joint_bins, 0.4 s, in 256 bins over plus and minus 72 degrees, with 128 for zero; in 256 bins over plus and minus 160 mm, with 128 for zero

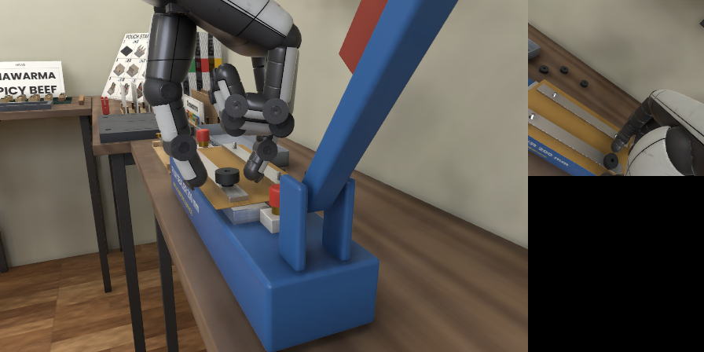R joints 30 -13 108 4 62 -52, 515 -165 102, -1 1 -100, 100 -4 -1, 18, tips 21 38 177, 21 95 178, 9 62 105, -14 57 93, -30 55 84. Torso joints 203. Base. Camera 411 -507 205, 37 88 -31, 92 -39 0

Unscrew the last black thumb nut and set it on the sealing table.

113 123 133 86 120 206 34 128 128 128 128 128 128 128 128 128 128 128 128 128 128 128 128 128 128 128
